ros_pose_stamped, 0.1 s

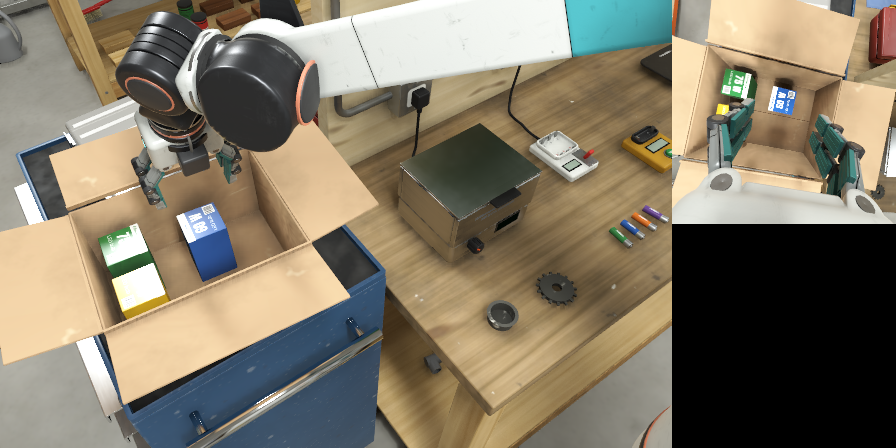R 479 -703 338, -4 -37 -93, -99 10 0, 88. Camera 599 -139 878, -34 -54 -77, -83 55 -3
pose: {position: {x: 0.4785, y: -0.7031, z: 0.3377}, orientation: {x: 0.658, y: -0.729, z: 0.127, w: 0.141}}
gripper: {position: 0.0878}

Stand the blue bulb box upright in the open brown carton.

finished: true
